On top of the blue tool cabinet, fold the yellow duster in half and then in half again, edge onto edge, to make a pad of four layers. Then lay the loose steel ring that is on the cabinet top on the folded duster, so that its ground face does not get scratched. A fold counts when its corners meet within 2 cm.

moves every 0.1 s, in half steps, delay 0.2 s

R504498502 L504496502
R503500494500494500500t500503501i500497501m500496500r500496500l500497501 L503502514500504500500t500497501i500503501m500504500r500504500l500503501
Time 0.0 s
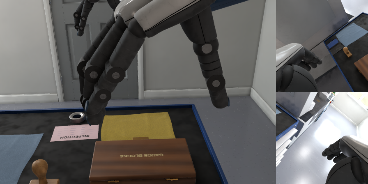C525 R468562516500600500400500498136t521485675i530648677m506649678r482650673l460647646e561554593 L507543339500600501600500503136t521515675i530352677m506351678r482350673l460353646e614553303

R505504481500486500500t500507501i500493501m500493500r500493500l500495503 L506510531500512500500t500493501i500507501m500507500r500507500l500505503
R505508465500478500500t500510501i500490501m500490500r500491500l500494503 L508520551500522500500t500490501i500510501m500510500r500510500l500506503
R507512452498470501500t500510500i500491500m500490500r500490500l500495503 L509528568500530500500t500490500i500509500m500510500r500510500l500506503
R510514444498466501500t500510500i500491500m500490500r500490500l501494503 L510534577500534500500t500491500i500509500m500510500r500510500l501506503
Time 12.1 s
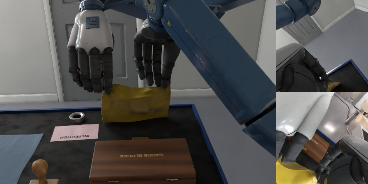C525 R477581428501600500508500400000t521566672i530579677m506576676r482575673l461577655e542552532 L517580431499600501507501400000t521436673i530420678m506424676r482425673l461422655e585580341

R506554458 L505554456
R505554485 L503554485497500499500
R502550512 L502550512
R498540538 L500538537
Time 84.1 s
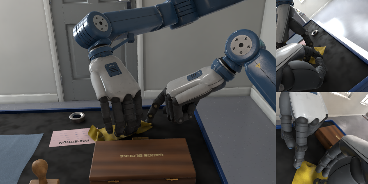C525 R491608427505600502548500412011t522550676i530582677m506583677r482581673l460584655e541549532 L528611428492600501599509493000t547389634i541344672m508443590r486446583l469447577e620606345

Rt500504499i500498500 L489504518
L488502516
Rt500501500m500500501 L488502516
Rt500498501i500501500r500499500l500499500 L492504514
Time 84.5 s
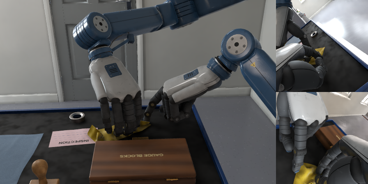C525 R491608427505600502548499412000t522559673i529578676m506580676r482579673l461581655e541550532 L525611430491600501599509494000t547389634i541344672m508443590r486446583l469447577e617607348

Rt500496502i500501501 L494504510
Rt499495502i500502501r500499500
Rr500499500l500499500
Rt500497501m500501501r500498500
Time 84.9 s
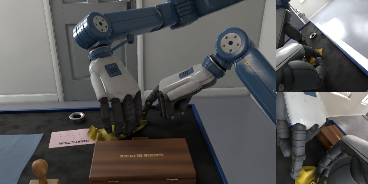C525 R491608427505600502548499412001t522556675i529578677m506579676r482578673l460580655e541549532 L523611432492600501599508494000t547389634i541344672m508443590r486446583l469447577e615607350

Rt500497501
Rt500496501 L507504501
L511504496i501502501
Ri500502501m500501501 L516502488
L521502484
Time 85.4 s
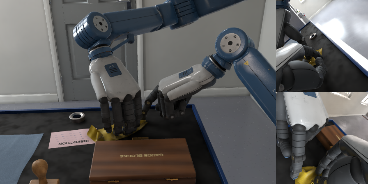C525 R491608427505600502548499412003t522555675i529579677m506579676r482576673l460579655e541549532 L523611432492600501599508494000t547389634i541343672m508443590r486446583l469447577e616607350

L521504484e508492482
Rl501499500 L520504486i499504502e506492483
R502494503t499497501m500502501r500501500l501500500 L515496489i498505502
R502480503t499496501i501503500m500503501r500505500l500504500e495484496 L507486496
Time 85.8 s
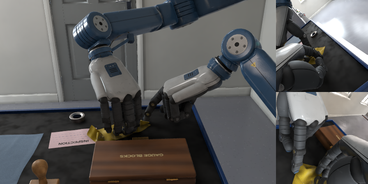C525 R491608427505600502548499412004t522554675i529580677m506579677r482576673l460579655e541550532 L527611429491600501599509493000t547389634i542342672m508443590r486446583l469447577e620606345

R502460503t500495501i500504500m500505501r500509500l500509500 L498470505
R502438503t500495500i500506500m500506500r500510500l500509500 L490450515
R504438502t500498500i500503500m500503500r500505500 L476450527i500498499
R504448502t500496500i500504500m500504500r500505500l500506500 L457468543i500497499
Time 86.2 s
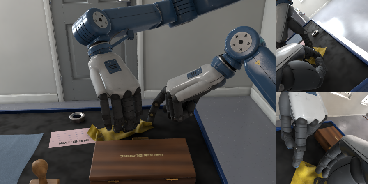C525 R491602427505600503548500412013t521549677i530583678m506584678r482583673l461586655e540546533 L527607428493600501599508493000t547389634i540347674m508443590r486446583l469447577e615605347

R504470502i500503500m500503500 L457486543
L478494522
L497496506
hold
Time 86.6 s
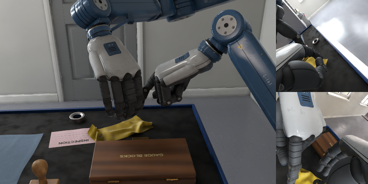C525 R491593427505600502548500412022t521545676i530588678m506588678r482589673l461593655e539543533 L519601436494600500600506493000t547389634i540344673m508443590r486446583l469447577e604604355

hold
hold
hold
R500498504
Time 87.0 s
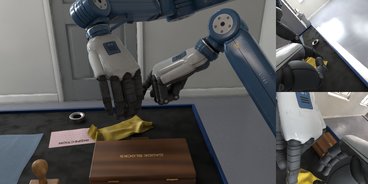C525 R491593427505600502548500412023t521544677i530589678m506589678r482589673l461593655e539543533 L520601436493600501600507493000t547389634i540344673m508443590r486446583l469447577e604604355

hold
L503498501
hold
hold
